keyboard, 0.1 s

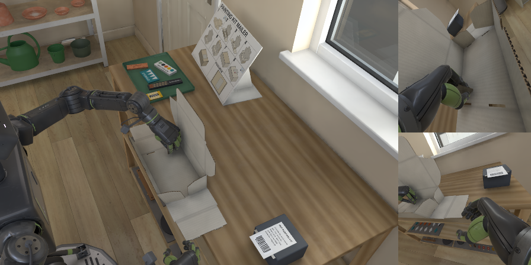R -42 1000 512, -25 60 76, 94 -5 35, 37, tips 15 21 124, 21 73 125, 4 73 125, -12 73 121, -27 75 109. L -83 1022 922, 21 97 11, -77 10 63, 0, tips 14 -35 122, 21 -47 125, 3 -46 124, -12 -46 121, -23 -47 108. Base. Camera 1843, 2 71 70, 100 -2 0

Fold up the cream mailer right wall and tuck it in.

R> d1 f1
